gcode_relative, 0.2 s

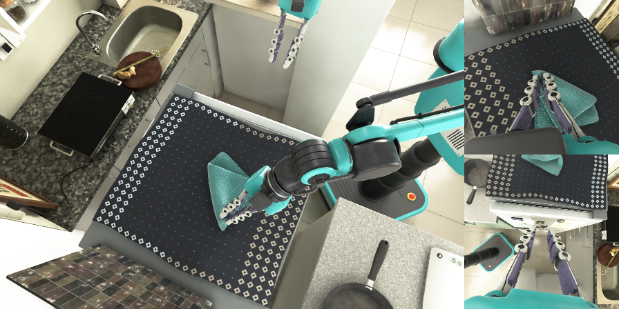R 633 -268 1440, 39 31 -87, 62 -79 0, 26. L 891 43 1360, 67 0 -74, 37 -87 33, 7. Camera 888 166 2041, -7 -36 -93, -94 35 -6

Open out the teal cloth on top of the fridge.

T1 G91 G1 X18.3 Y34.5 Z-5.9 A0.0 B0.0 C0.0 S6.5
T2 G91 G1 X0.7 Y0.2 Z0.4 A2.4 B-0.9 C-6.1 S5.9
